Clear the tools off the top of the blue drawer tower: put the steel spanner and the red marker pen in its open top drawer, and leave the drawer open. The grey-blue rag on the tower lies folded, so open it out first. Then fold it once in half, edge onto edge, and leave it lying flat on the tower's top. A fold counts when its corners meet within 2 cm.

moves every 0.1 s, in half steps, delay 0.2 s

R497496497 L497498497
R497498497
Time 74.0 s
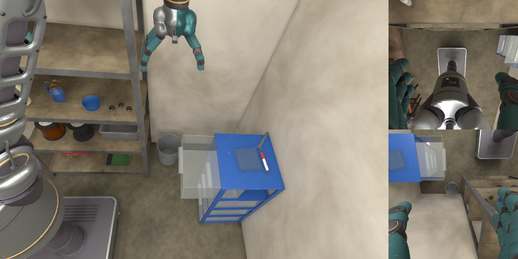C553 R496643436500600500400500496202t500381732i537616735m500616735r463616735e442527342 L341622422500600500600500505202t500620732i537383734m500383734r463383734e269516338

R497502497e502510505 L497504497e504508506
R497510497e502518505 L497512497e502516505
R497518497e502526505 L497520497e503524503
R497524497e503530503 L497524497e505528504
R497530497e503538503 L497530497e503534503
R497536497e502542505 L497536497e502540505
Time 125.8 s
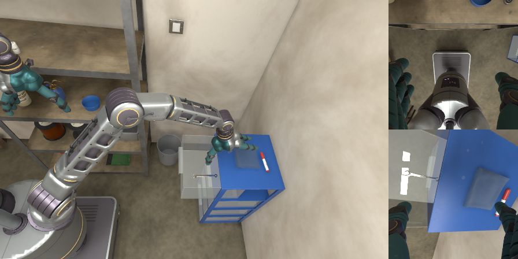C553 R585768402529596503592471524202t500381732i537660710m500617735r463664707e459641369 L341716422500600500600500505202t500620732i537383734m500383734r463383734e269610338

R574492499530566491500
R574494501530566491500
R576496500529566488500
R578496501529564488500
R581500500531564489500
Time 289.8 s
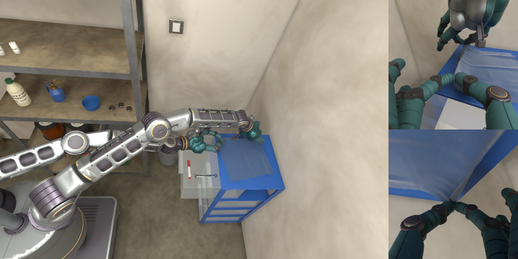C553 R639774444560576525461500592000t500487733i537625732m500514736r463625732e482688386 L575776436590525536537500407000t500518730i537376732m500491732r463376732e390729382

hold
hold
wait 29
Le505520489
hold
Le504530491
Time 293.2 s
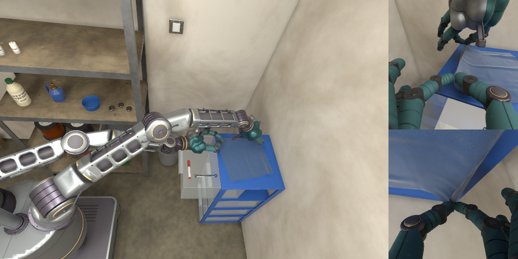C553 R639774444560576525461500592000t500487733i537625732m500514736r463625732e482688386 L575776436590525536537500407000t500518730i537376732m500491732r463376732e390729382

hold
Le507532490
Le507538490
hold
R498492495 L496492494e505528487
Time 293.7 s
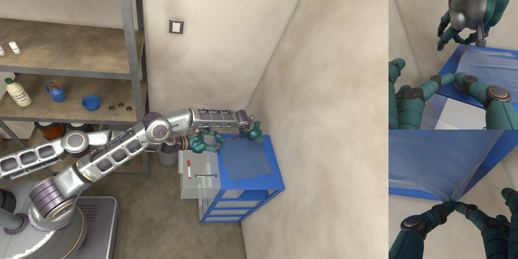C553 R639774444560576525461500592000t500487733i537625732m500514736r463625732e482688386 L575776436590526536537500407000t500518730i537376732m500491732r463376732e388733384

R500480485506502502500 L500476480506504501500e508512491
R502466470511502505500 L502458464514508504500
R504456460513502505500 L505444452517510507500
R505456458514502508500 L504446450516510509500
R507468457514502508500 L505460448518510510500
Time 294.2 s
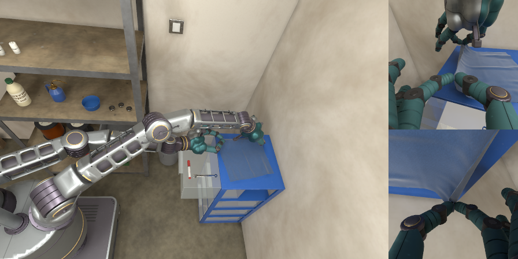C553 R640770440559576528463495593000t500487733i537625732m500514736r463625732e482686383 L576771431591525534533507406000t500518730i537376732m500491732r463376732e387735385

R510480452516504509500 L507476447517512512500
R510486450518504510500 L509482443517512512500
R511482448518504508500 L506478444517510512500
R509482449518504508500 L505480441519512512500e518464468
R506484450518504508500 L505480441518512514500e519468465
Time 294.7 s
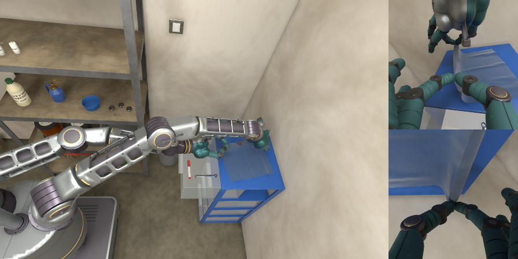C553 R643764429555575536467480592000t500487733i537625732m500514736r463625732e486680372 L579763418591527530523525406000t500518730i537376732m500491732r463376732e389723384

R509494449518502508500 L506494444518512514500e524476460
R509508447519502510500 L505506441516512513500
R512514446519502510500 L506514444517512512500
R509514449520502509500 L506512444519512512500
R509512449518504508500 L505512443518512514500
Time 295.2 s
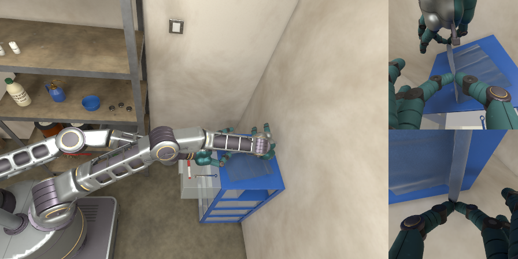C553 R645764417550573547472462588000t500487733i537625732m500514736r463625732e492678359 L583762403591533525509543410000t500518730i537376732m500491732r463376732e392714377

R509512449518504508500 L502512444516510513500
R507516457517502507500 L500516454513508510500
R505522467513500505500 L498522464510508507500
R504524476512500503500e524552480 L496526474508506506500
R501522477510500502500 L496526474509506504500
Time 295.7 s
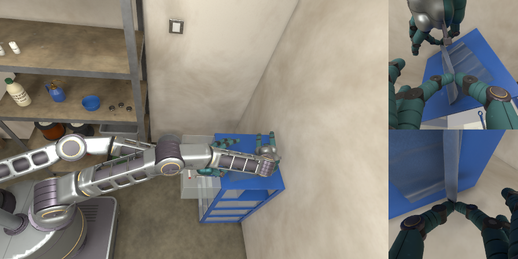C553 R648769405546568557478446581000t500487733i537625732m500514736r463625732e498683347 L586766390590538521496556417000t500518730i537376732m500491732r463376732e397711368

R501522472510500502500 L497524471509508504500
R504520471510500502500 L497522471508506506500
R503522473512500503500 L497522472508506506500
R501522477511502505500 L496522474509506504500
R501512483 L495514485
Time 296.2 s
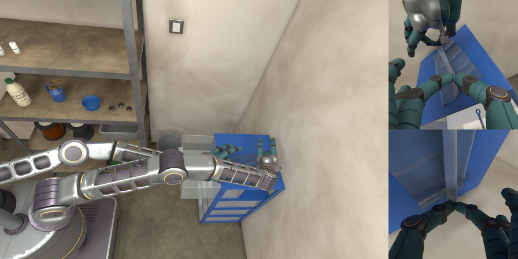C553 R650776398544563564480438575000t500487733i537625732m500514736r463625732e502692339 L587775383589541518487563424000t500518730i537376732m500491732r463376732e400714363

R498500495503500499500 L493502491
L489496495500500500500
hold
hold
hold
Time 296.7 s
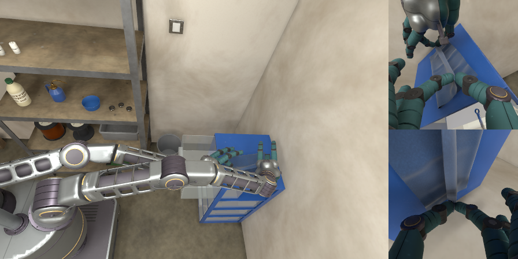C553 R650779397544561566481435574000t500487733i537625732m500514736r463625732e503694337 L588777381589541518485565425000t500518730i537376732m500491732r463376732e400715362

R496496498 L493496497
hold
hold
R496496494 L492496492
R497500488 L496496490
R495502485499500502500 L497496488
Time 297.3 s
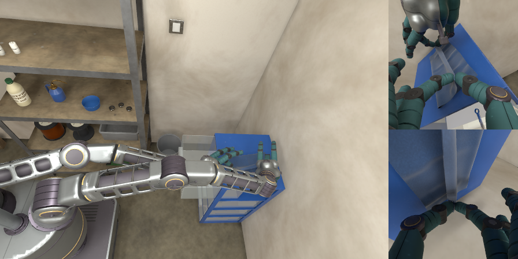C553 R650779397544561566481435574000t500487733i537625732m500514736r463625732e503694337 L588777381589541518485565425000t500518730i537376732m500491732r463376732e401716362

R495502487 L496496490501498498500
L494496493
hold
hold
hold
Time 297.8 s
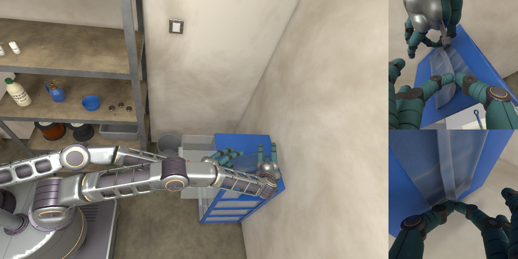C553 R650780394543562565481435574000t500487733i537625732m500514736r463625732e504694336 L589777380589541519486565425000t500518730i537376732m500491732r463376732e401716360

hold
hold
L492494494
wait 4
R495492502 L492494499
R494490504t500512494i500506497m500481491r500506498 L492492503t500492497i500494497m500509496r500494497
R493488506499498497500t500499497i500522488m500495495r500522488 L494490504t500501500i500477488m500497500r500477488
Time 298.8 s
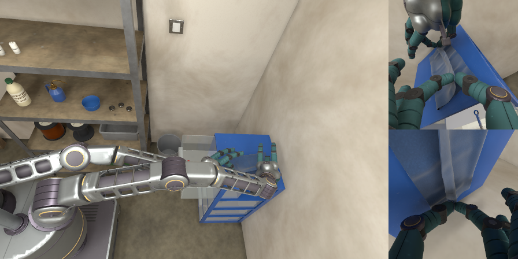C553 R650780394543562565481435574000t500487733i537625732m500514736r463625732e504694336 L589777380589541519486565425000t500518730i537376732m500491732r463376732e401716360

R494490504t500487499i500522488m500508498r500528483 L494490504498500499500t500509501i500472484m500486502r500472484
R496490505t500484500i500527483m500512499r500531479 L493492501t500511502i500472482m500484503r500472482
R497492501t500494501i500520485m500504501r500521484 L493492501t500505502i500481485m500491503r500480485
R501492487t500496501i500515487m500503501r500511491 L489492489t500506501i500488490m500493501r500488490
R505494472t500494500i500506494m500505500 L487492475t500504500m500495500
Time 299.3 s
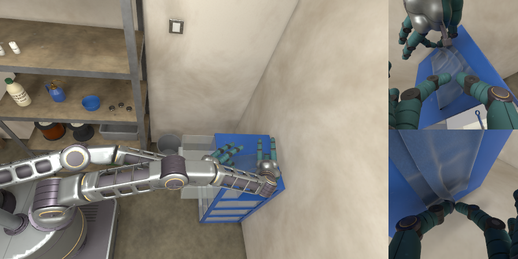C553 R649778396544562565480436574013t500478731i537649719m500520733r463653715e503693337 L589776382589541518486564425016t500524731i537348717m500480733r463348717e401717360

R509492465i500504496r500505496 L485494468m500496500
R510494465i500504497m500505500 L484496467
R512494466r500502498 L485496470
R510496465 L485496470t500501500
R510494467i500506494 L485498470
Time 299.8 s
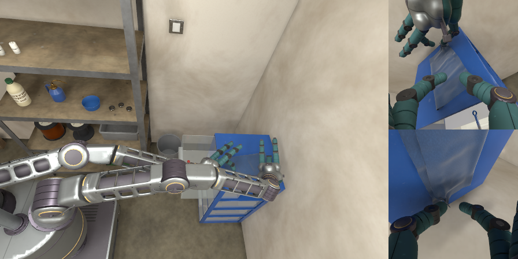C553 R652778391543562565480436574029t500470732i537656714m500527734r463664707e505697334 L588775377590541519486564425029t500530732i537337707m500473735r463336707e401713361

R507488468499502497500t500497500i500506494m500504500 L482492471497500501500t500503500m500497500
R496460479491502496500t500491500i500506494m500509500 L472466475487494501500t500508500m500492500
R484426491480502491500t500491500i500504496m500510500 L458440482475490502500t500510500m500490500
R476404496472502490500t500493500 L449424487468488504500e474444530
R475408494470502489500t500498500i500504496m500502500 L450432485465488505500t500501500m500499500
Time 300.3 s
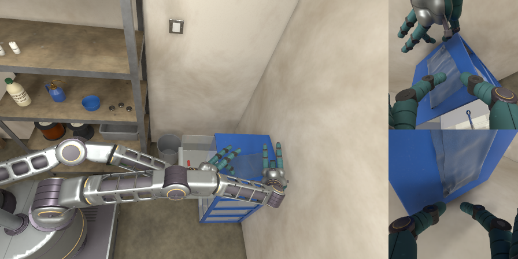C553 R655776383544563564479438576036t500467732i537659712m500531734r463664707e505698331 L585773370589541519488561422035t500533732i537337707m500470735r463336707e399707363

R475416502472502490500t500494500i500504496m500505500 L457456499468486504500t500504500m500496500
R475424513472502490500t500489500i500504496m500510500 L461478514469482502500t500509500m500491500
R474424519471502487500i500504496m500510500e456444564 L462488523470480500500t500511500m500489500
R472422519471502487500i500504497e457452560 L461488525470480500500
R472420521472502488500i500505496e458458554 L462486523468480497500
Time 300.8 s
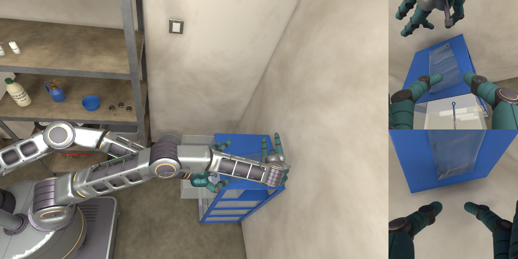C553 R649754383552571547475460588057t500456732i537655714m500541734r463664707e493671342 L574759369586547518501536407054t500542732i537337707m500460735r463336707e390694373

R473420517472502488500 L462484523468478497500
R472422519472502488500i500506494 L462486523470478498500
R475428518474502489500i500506494 L465488522474480500500
R484452513483502493500i500506494 L477492512483488499500
R495478502i500504496
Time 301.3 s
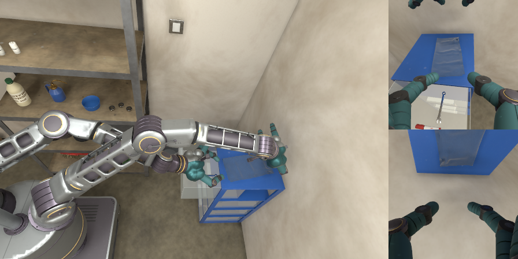C553 R643735387561574529472486595070t500450732i537658712m500548734r463664707e479654355 L564756376583551522521507402070t500550732i537337707m500452735r463336707e384691382

hold
L501498498
R496494500i500504497
hold
R494492498 L496494498
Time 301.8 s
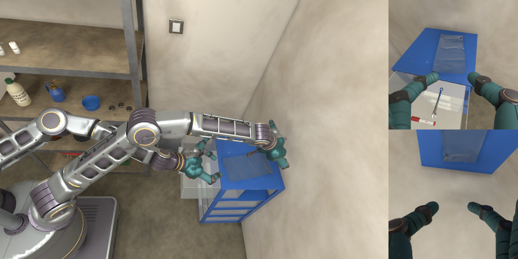C553 R642730389563574523473494596070t500450732i537655715m500548734r463664707e475652358 L562756378582552522526499403070t500550732i537337707m500452735r463336707e382690383

R494492498i500506494 L500494500
Ri500506494
Ri500506494
Ri500506494
hold
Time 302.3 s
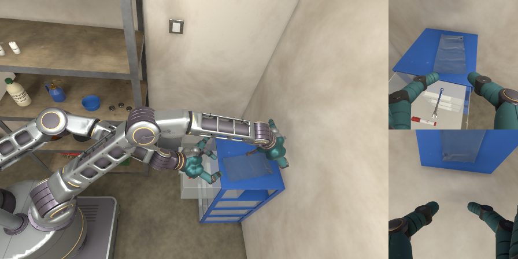C553 R641729389564574523473494596070t500450732i537657713m500548734r463664707e474651358 L562755378582552522526500403070t500550732i537337707m500452735r463336707e382690383

R495516502504500502500
R491554511511500505500i500507494
R488584517516500509500i500511491
R487594521518500510500i500506494
R485590520518500508500i500503497
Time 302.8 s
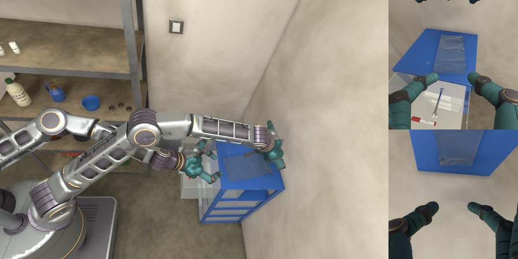C553 R640737391561574526473488596070t500450732i537659712m500548734r463664707e476652358 L562755378582552522526500403070t500550732i537337707m500452735r463336707e382690383

R483588519518500508500e534540491
R486588518518500508500e536546492
R487588516518500508500e540550487
R489578511515498506500e536546487
R492558503e529540493
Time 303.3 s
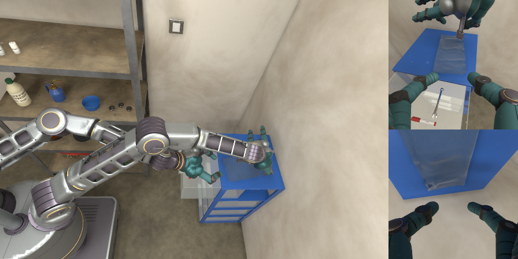C553 R637762398556574538476471593070t500450732i537664706m500548734r463664707e482659355 L562755379582552522526500403070t500550732i537337707m500452735r463336707e382690383

R496540500
R494536498
R496526498
R496510498
hold
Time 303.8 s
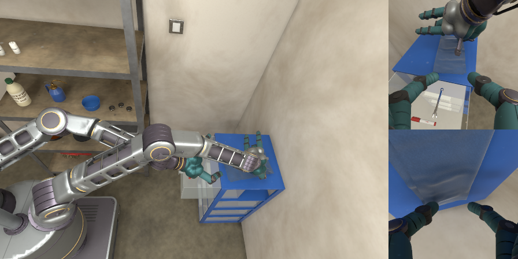C553 R636777399554573542476466591070t500450732i537664707m500548734r463664707e487666353 L562755378582552522526500403070t500550732i537337707m500452735r463336707e382690383

hold
hold
R499496497
hold
R499498497 L497496497
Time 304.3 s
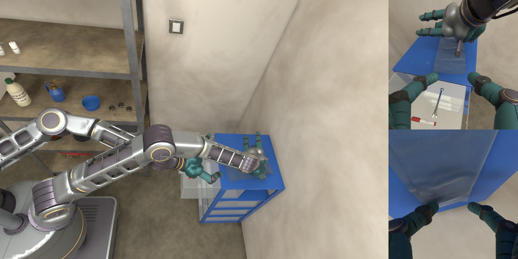C553 R636778399554573542476466591070t500450732i537664707m500548734r463664707e488666352 L562755378582552522526500403070t500550732i537337707m500452735r463336707e382690383

R496500498
R496502498
R498502499
R499500497
R499500497
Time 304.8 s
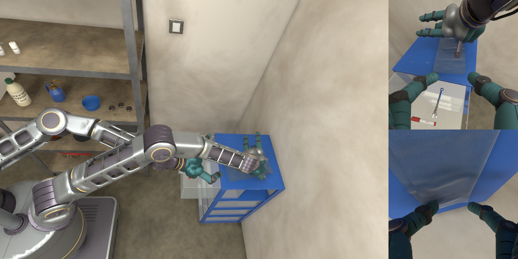C553 R636779399554573542475466591070t500450732i537664707m500548734r463664707e488667352 L562755378582552522526500403070t500550732i537337707m500452735r463336707e382690383

R497500497
R497500497502502501500
R499500497
R496496498500500500500
hold
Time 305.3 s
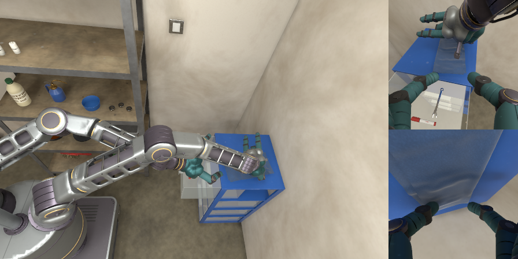C553 R636780399554573542476466591069t500450732i537664707m500548734r463664707e489667352 L562755378582552522526500403070t500550732i537337707m500452735r463336707e382690383

hold
Rt500499500
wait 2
R502492496t500498500
R503488497
R507488499503500499500t500499500
R509490499
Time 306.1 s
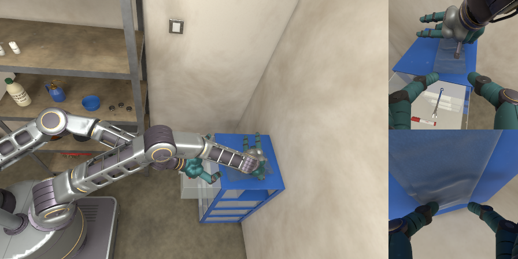C553 R636780399554573542476466591070t500450732i537664707m500548734r463664707e489667353 L562755378582552522526500403070t500550732i537337707m500452735r463336707e382690383

R512494498t500501500
R513496499
R516496498
R516496498
R515494500
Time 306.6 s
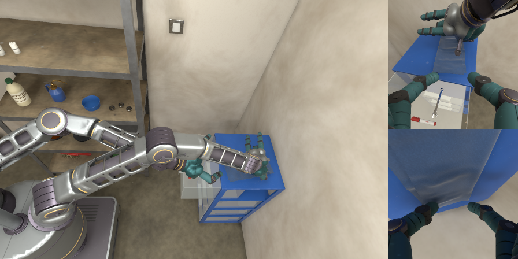C553 R640779400554573542476465591070t500449732i537664707m500548734r463664707e490670353 L562755378582552522526500403070t500550732i537337707m500452735r463336707e382690383

R515494500
R513496499
R513494499
R508494497
hold
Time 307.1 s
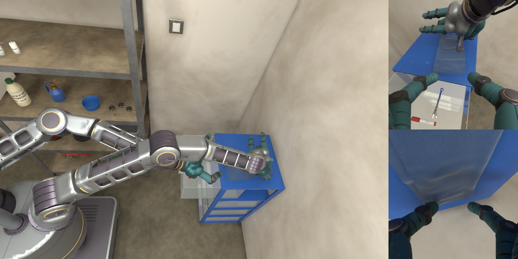C553 R644780400553573542476465591070t500449732i537664707m500548734r463664707e493676353 L562755378582552522526500403070t500550732i537337707m500452735r463336707e382690383

hold
hold
hold
hold
R499498497
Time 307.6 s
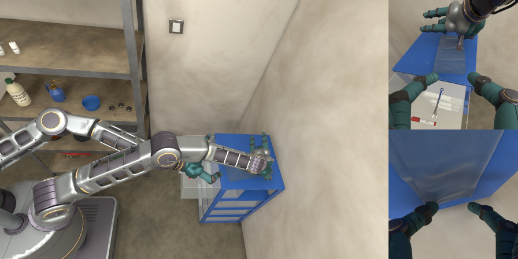C553 R646779400554573542476465591070t500449732i537664707m500548734r463664707e493677353 L562755378582552522526500403070t500550732i537337707m500452735r463336707e382690383

R502500496
hold
hold
hold
hold
hold
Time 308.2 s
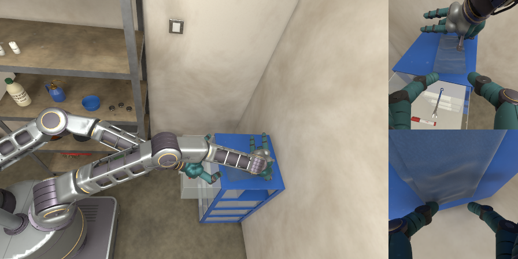C553 R646780400554573542476465591070t500450732i537664707m500548734r463664707e494678353 L562755378582552522526500403070t500550732i537337707m500452735r463336707e382690383

hold
Re509516493
Re512514483
Re511514479
Re511514479
Re513516479
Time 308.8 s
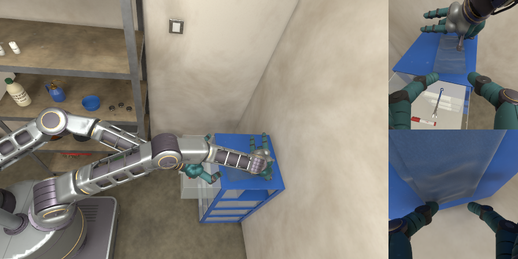C553 R646780400554573542476465591070t500450732i537664707m500548734r463664707e494677351 L562755378582552522526500403070t500550732i537337707m500452735r463336707e382690383

R502492496e514520482
R508494497500500500500e515530489
R514494497e515538495
R513496499
R513496501
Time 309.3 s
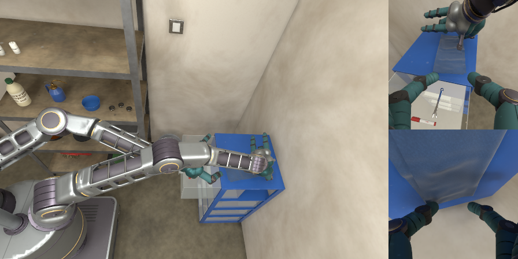C553 R648780400554573542476466591070t500450732i537664707m500548734r463664707e496678346 L562755378582552522526500403070t500550732i537337707m500452735r463336707e382690383

R513492499
R510492498
hold
R499494497501502498500
hold
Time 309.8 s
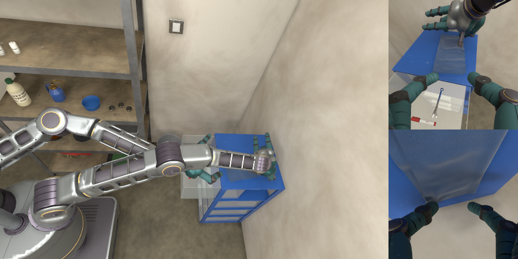C553 R652780400554573542476466591070t500450732i537664707m500548734r463664707e498684346 L562755378582552522526500403070t500550732i537337707m500452735r463336707e382690383

hold
R498480499
R498464499
R492444494496498498500
R484434491494498498500
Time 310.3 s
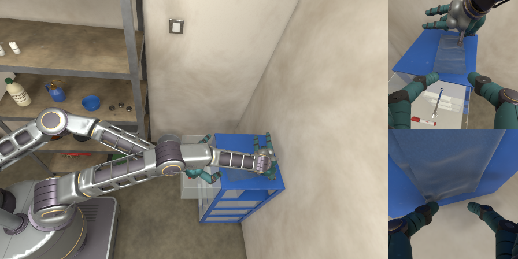C553 R652778400555573541477466591070t500450732i537664707m500548734r463664707e498683346 L562755378582552522526500403070t500550732i537337707m500452735r463336707e382690383

R478422486491500496500
R473414482486500496500
R471408481486500496500
R470408479486500498500
R470410479484498497500
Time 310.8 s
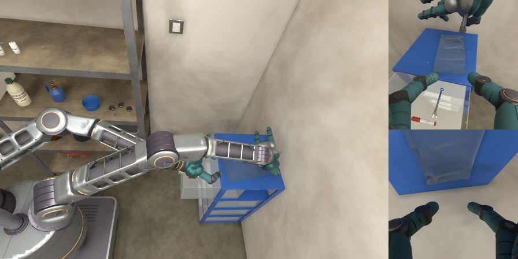C553 R647759397557573537474474593070t500450732i537664707m500548734r463664707e491669347 L562755378582552522526500403070t500550732i537337707m500452735r463336707e382690383

R471408481484498497500
R471408481486500498500
R474416480486502498500
R484446487
R493478495496500500500
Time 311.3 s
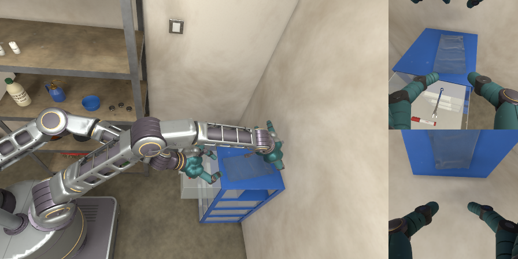C553 R640736392560575528473487595070t500450732i537664707m500548734r463664707e480652349 L562755378582552522526500403070t500550732i537337707m500452735r463336707e382690383

hold
hold
hold
hold
R494494498
